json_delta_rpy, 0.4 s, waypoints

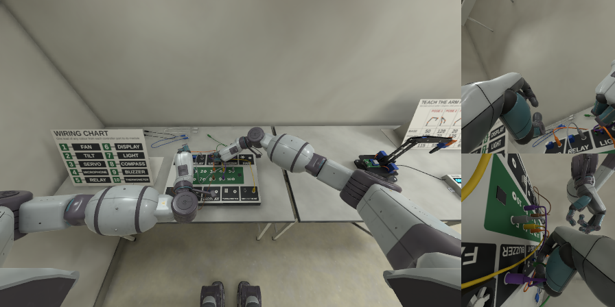R 671 76 69, 47 60 -64, -71 69 13, 0, tips 22 45 133, 27 70 137, 8 56 79. L 555 193 194, 76 21 -62, -60 -16 -79, 6, tips 24 -40 133, 26 -77 135, 9 -54 92. Base. Head 0 51. Camera 132 0 741, 63 0 -78, 0 -100 0

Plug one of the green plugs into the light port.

{"right": {"position": {"x": -0.6, "y": -1.0, "z": -3.2}, "thumb": {"thumb_x": 2.8, "thumb_y": 10.2, "thumb_z": -5.0}, "index": {"index_x": 2.1, "index_y": -11.9, "index_z": -6.4}, "middle": {"middle_x": 0.0, "middle_y": 0.1, "middle_z": 0.0}}, "left": {"position": {"x": 0.5, "y": -0.1, "z": 0.2}, "thumb": {"thumb_x": 0.0, "thumb_y": -0.1, "thumb_z": 0.0}, "index": {"index_x": -0.3, "index_y": -0.5, "index_z": 0.0}, "middle": {"middle_x": 0.0, "middle_y": 0.0, "middle_z": 0.1}}, "base": {"forward": 0.0, "left": -0.1, "turn_left": 0.0}, "head": {"pan": -0.1, "tilt": -0.2}}
